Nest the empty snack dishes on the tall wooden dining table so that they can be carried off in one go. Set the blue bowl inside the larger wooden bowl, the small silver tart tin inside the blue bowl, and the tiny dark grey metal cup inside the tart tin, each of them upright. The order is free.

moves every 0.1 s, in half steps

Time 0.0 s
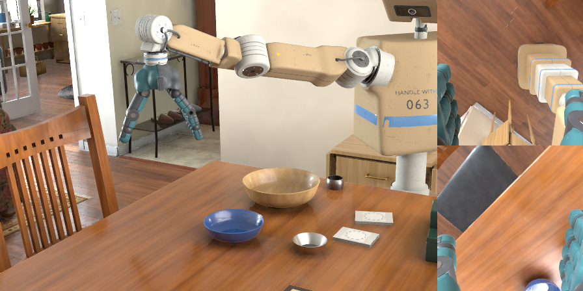C516 R458607660500600500597500522156t500404681i543593684m514593684r486593684l457593684e521567707 L754595716501600500402501478156t500597680i543407683m514407683r486407683l457407683e784531793

R504498504 L504498507
R504494504 L504496507
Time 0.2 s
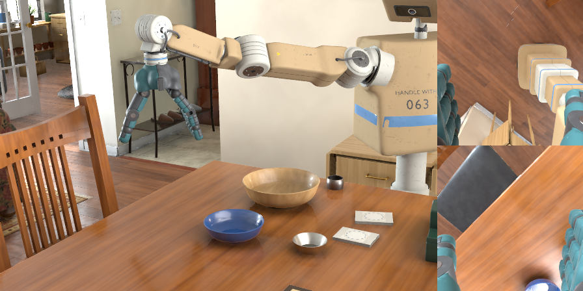C516 R458607660500600500597500522156t500404681i543593684m514593684r486593684l457593684e521567707 L754595716501600500402501478156t500597680i543407683m514407683r486407683l457407683e784531793

R506486506e500492500 L503488506e490478502
R506474506e497480503 L503476506e490464502
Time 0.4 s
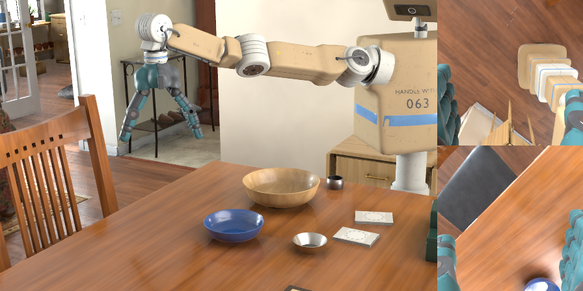C516 R458605660500600500597500522156t500404681i543593684m514593684r486593684l457593684e521566707 L754593715500600500402500478156t500597680i543407683m514407683r486407683l457407683e784530793

R503462506e500468500 L504466507e487450502
R504456504e503460494 L504458507e483440503
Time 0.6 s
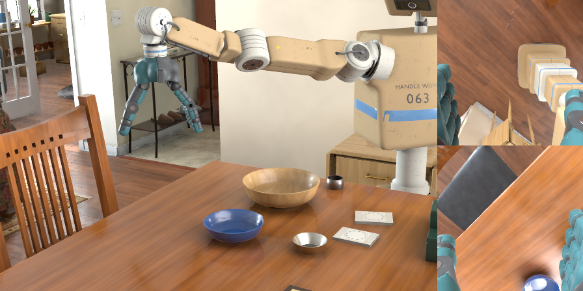C516 R458601660500600500597500522156t500404681i543593684m514593684r486593684l457593684e521562707 L754589716501600500402501478156t500597680i543407683m514407683r486407683l457407683e783526794

R504448504e505454489 L503448506e478432506
R504442504e508450486 L503444506e475428506
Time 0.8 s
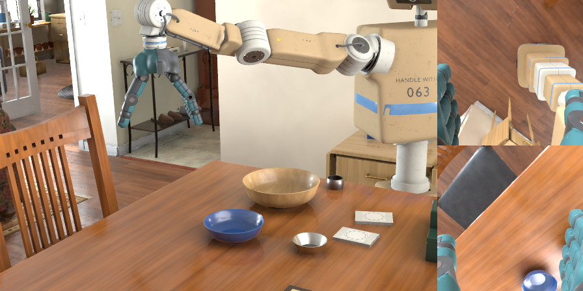C516 R458595660500600500597500522156t500404681i543593684m514593684r486593684l457593684e521557707 L754583716500600500402500478156t500597680i543407683m514407683r486407683l457407683e782519794

R504446504e507452490 L503448506e479434505
R506448506e504454493 L504450507e482438502
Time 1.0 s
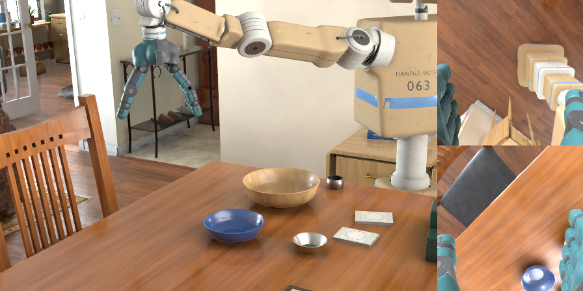C516 R458590660500600500597500522156t500404681i543593684m514593684r486593684l457593684e522551706 L754578716501600500402501478156t500597680i543407683m514407683r486407683l457407683e781513795

R506452506e503458494 L504454507e484442502
R503456506e501462499 L504458507e489446500
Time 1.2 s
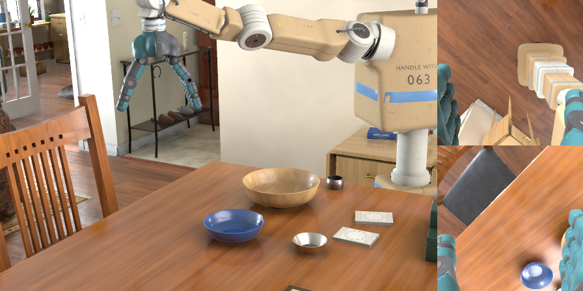C516 R458585660500600500597500522156t500404681i543593684m514593684r486593684l457593684e522546705 L754573716501600500402501478156t500597680i543407683m514407683r486407683l457407683e780508795

R504458504e500462500 L503460506e489446500
R504454504e501460499 L503458506e486444500
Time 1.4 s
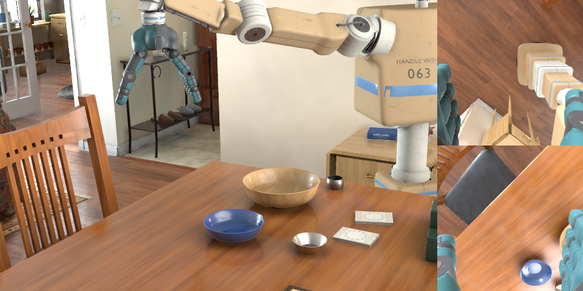C516 R458580660500600500597500522156t500404681i543593684m514593684r486593684l457593684e522542706 L754569716501600500402501478156t500597680i543407683m514407683r486407683l457407683e780503795

R506454506e501458496 L503456506e486444500
R504456507e501458496 L503456506e489446500
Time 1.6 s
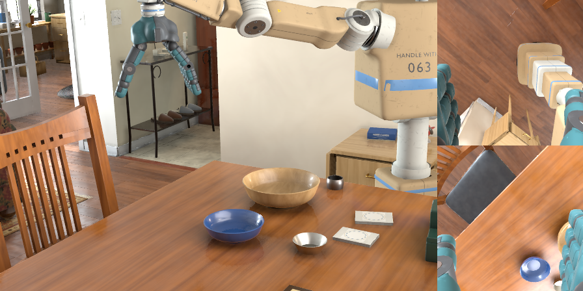C516 R458576660500600500597500522156t500404681i543593684m514593684r486593684l457593684e522537706 L754564716501600500402501478156t500597680i543407683m514407683r486407683l457407683e780498795

R504452504e501458496 L503454506e486444500
R504450504e501456496 L504454507e486442500
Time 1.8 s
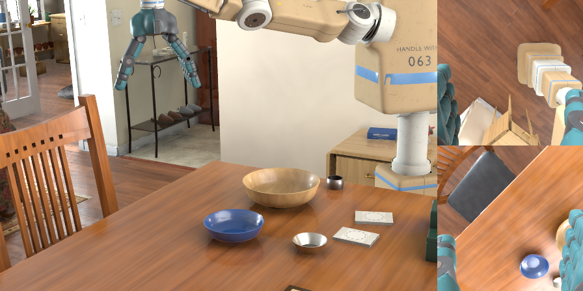C516 R458572660500600500597500522156t500404681i543593684m514593684r486593684l457593684e522532705 L754560716501600500402500478156t500597680i543407683m514407683r486407683l457407683e780493795

R506452506e500458497 L504454507e489444500
R506456506e500460497 L504456507e489446500
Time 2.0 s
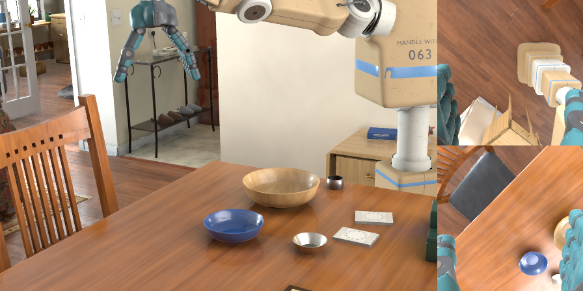C516 R458566660500600500597500522156t500404681i543593684m514593684r486593684l457593684e522527706 L754554716501600500402501478156t500597680i543407683m514407683r486407683l457407683e779488795

R506456506e501460496 L503456506e487444499
R504456504e500460497 L503458506e489446500
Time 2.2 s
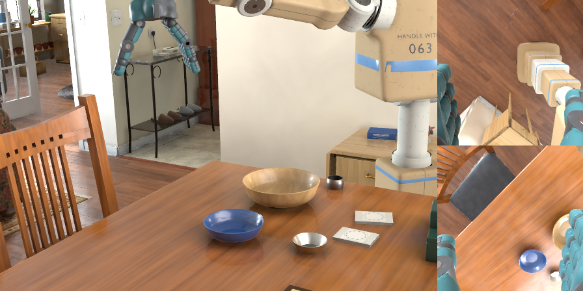C516 R458561660500600500597500522156t500404681i543593684m514593684r486593684l457593684e522523705 L754550716500600500402500478156t500597680i543407683m514407683r486407683l457407683e779483795

R504462504e496466504 L504464507e494450497
R506472506e494476506 L504476507e498462496
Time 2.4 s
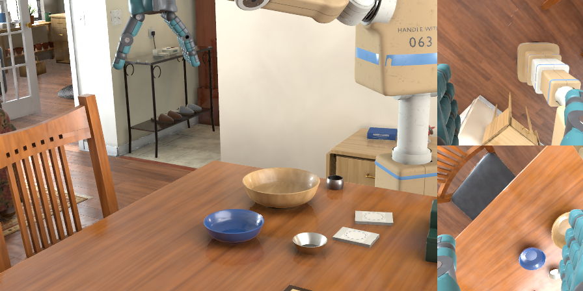C516 R458558660500600500597500522156t500404681i543593684m514593684r486593684l457593684e521519706 L754546716501600500402501478156t500597680i543407683m514407683r486407683l457407683e780479795

R504484507e499488501 L504486507e494474497
L504494507
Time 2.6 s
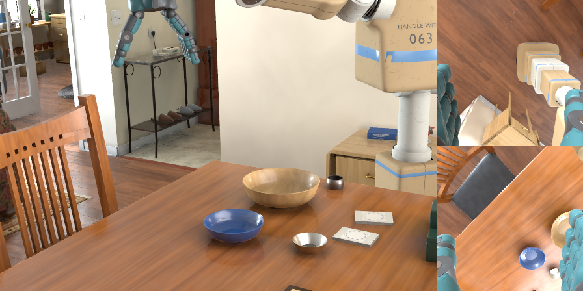C516 R458557660500600500597500522156t500404681i543593684m514593684r486593684l457593684e521517707 L754545716500600500402500478156t500597680i543407683m514407683r486407683l457407683e781477794

hold
hold
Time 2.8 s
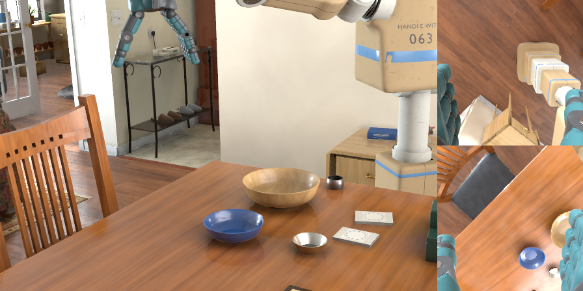C516 R458557660500600500597500522156t500404681i543593684m514593684r486593684l457593684e521517706 L754545716501600500402501478156t500597680i543407683m514407683r486407683l457407683e780477795

hold
hold
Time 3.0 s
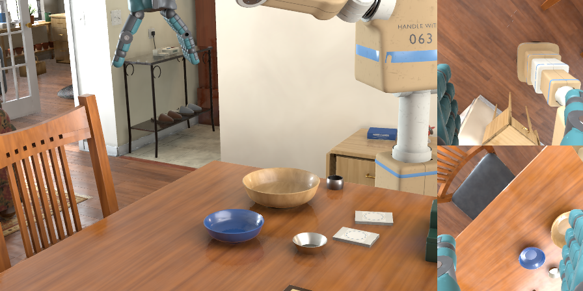C516 R458557660500600500597500522156t500404681i543593684m514593684r486593684l457593684e521517706 L754545716501600500402501478156t500597680i543407683m514407683r486407683l457407683e780477795

R514512497497492500500t500505500i500495500m500495500r500495500l500495500
R522528485496484499500t500511500i500489500m500489500r500489500l500489500
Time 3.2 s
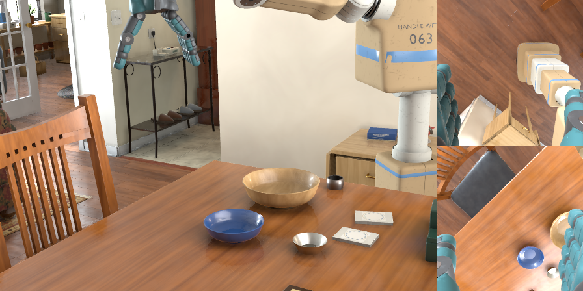C516 R459559659500600500597500526156t500406681i543590684m514590684r486590684l457590684e520518708 L754545716501600500402501478156t500597680i543407683m514407683r486407683l457407683e780477795

R526542481494478497500t500511500i500489500m500489500r500489500l500489500
R531546477491474497500t500510499i500489499m500489499r500489499l500489499
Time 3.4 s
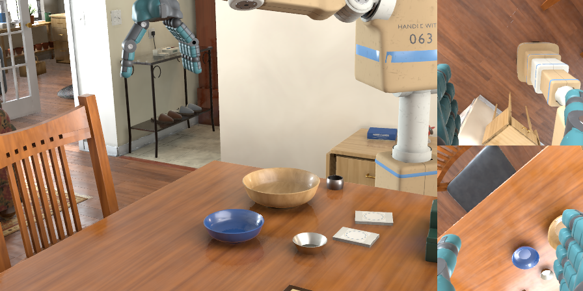C516 R461564656501600498594500535142t500414681i543582684m514582684r486582684l457582684e518520712 L754545716501600500402501478156t500597680i543407683m514407683r486407683l457407683e780477795

R531550477491472497500t500509499i500489500m500489500r500489500l500489500
R535552475489464497500t500510499i500489500m500489500r500489500l500489500
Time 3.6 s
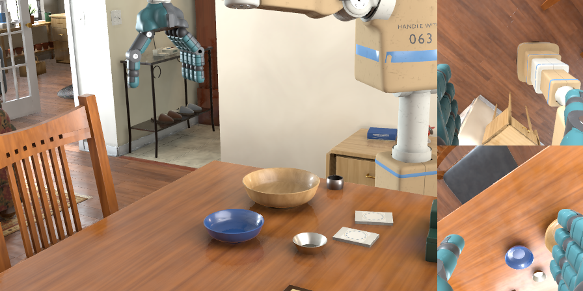C516 R464570652502600495589501545131t500419681i543575684m514575684r486575684l457575684e516521716 L754545716501600500402501478156t500597680i543407683m514407683r486407683l457407683e780477795

R540560469484458496500t500510499i500488500m500488500r500488500l500488500
R543564466484454496500t500511500i500489500m500489500r500489500l500489500
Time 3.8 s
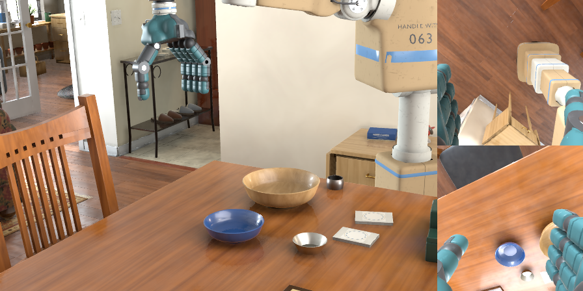C516 R468577648504600491581502559118t500425681i543568684m514568684r486568684l457568684e515520720 L754545716501600500402501478156t500597680i543407683m514407683r486407683l457407683e780477795

R540568458482446499500t500511500i500489500m500489500r500489500l500489500
R538568454477440501500t500511500i500489500m500489500r500489500l500489500
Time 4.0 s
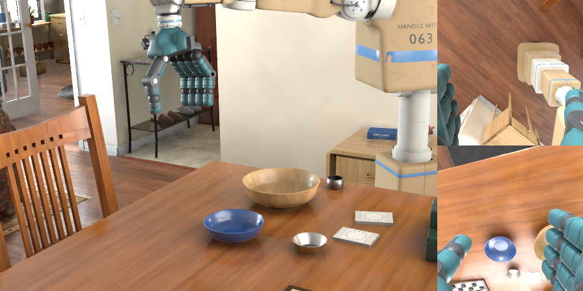C516 R472585643506599485567507574106t500430681i543562684m514562684r486562684l457562684e515523721 L754545716501600500402501478156t500597680i543407683m514407683r486407683l457407683e780477795

R540566458479440502500t500511500i500489500m500489500r500489500l500489500
R542564462477440503500t500511500i500489500m500489500r500489500l500489500
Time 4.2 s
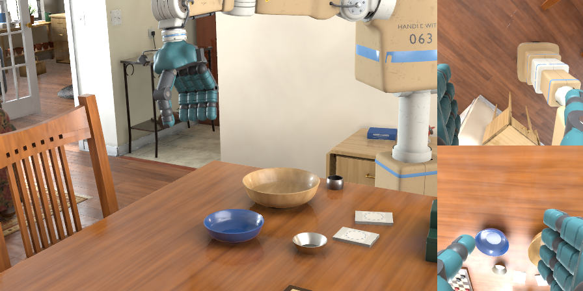C516 R476593638509598480548513587094t500436681i543555684m514555684r486555684l457555684e514527722 L754545716501600500402501478156t500597680i543407683m514407683r486407683l457407683e780476795

R543566461475440506500t500511500i500488500m500488500r500488500l500488500
R542568462475442509500t500511500i500488500m500488500r500488500l500488500
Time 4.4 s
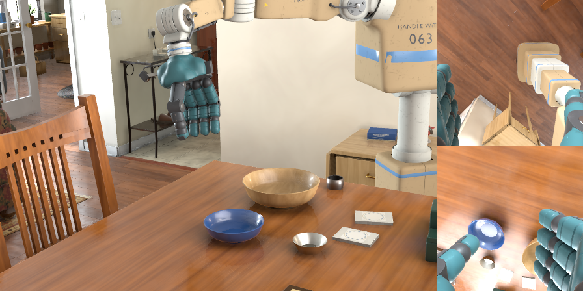C516 R481601633512596474527522594081t500442681i543549684m514549684r486549684l457549684e513531723 L754545716501600500402501478156t500597680i543407683m514407683r486407683l457407683e780477795

R541568459476444510500t500511500i500488500m500488500r500488500l500488500
R543570455475446512500t500512500i500488500m500488500r500488500l500488500
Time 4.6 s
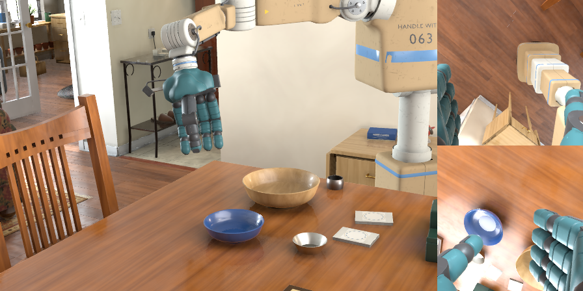C516 R485608628514594469506531595069t500447681i543541684m514541684r486541684l457541684e513537723 L754545716501600500402501478156t500597680i543407683m514407683r486407683l457407683e780477795

R544574454475448512500t500512500i500487500m500487500r500487500l500487500
R543574455476452513500t500512500i500487500m500487500r500487500l500487500
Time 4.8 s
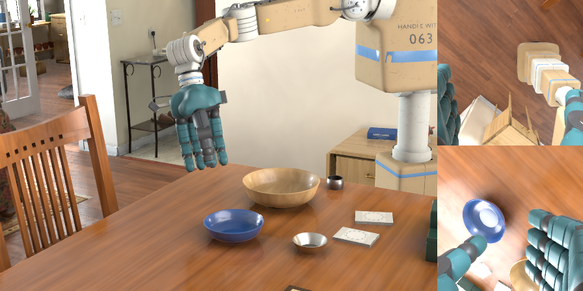C516 R490617623517592464486539591055t500453681i543534684m514534684r486534684l457534684e514545722 L754545716501600500402501478156t500597680i543407683m514407683r486407683l457407683e780477795

R539574459479458513500t500512500i500487500m500487500r500487500l500487500
R533566468483468512500t500512500i500494500m500494500r500494500l500494500
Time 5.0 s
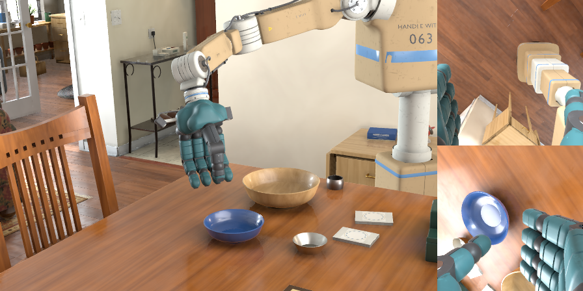C516 R493625618519590460471544585041t500459681i543526684m514526684r486526684l457526684e516553720 L754545715501600500402501478156t500597680i543407683m514407683r486407683l457407683e780477795

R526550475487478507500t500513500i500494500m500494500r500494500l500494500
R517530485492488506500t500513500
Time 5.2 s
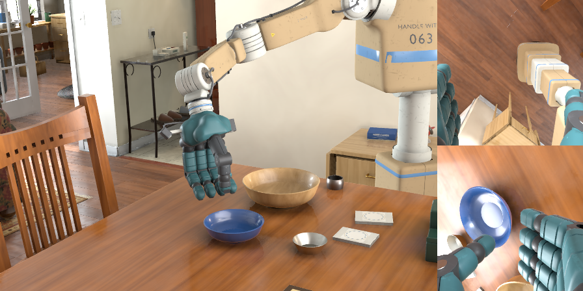C516 R495630616520589458465546581035t500464681i543525684m514525684r486525684l457525684e518559718 L754545715501600500402501478156t500597680i543407683m514407683r486407683l457407683e780477795

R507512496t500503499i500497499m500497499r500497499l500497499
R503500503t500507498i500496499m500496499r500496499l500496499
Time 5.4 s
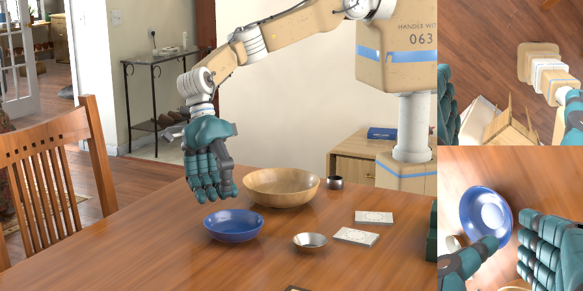C516 R496632615519588457463547580027t500470681i543522683m514522683r486522683l457522683e519561718 L754545716501600500402501478156t500597680i543407683m514407683r486407683l457407683e781477795

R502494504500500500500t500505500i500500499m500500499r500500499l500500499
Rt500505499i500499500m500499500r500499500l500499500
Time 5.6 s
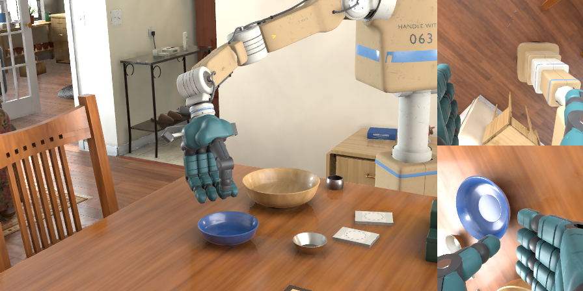C516 R496632615519588457463547580023t500472680i543521683m514521683r486521683l457521683e519561718 L754545716501600500402501478156t500597680i543407683m514407683r486407683l457407683e780477795

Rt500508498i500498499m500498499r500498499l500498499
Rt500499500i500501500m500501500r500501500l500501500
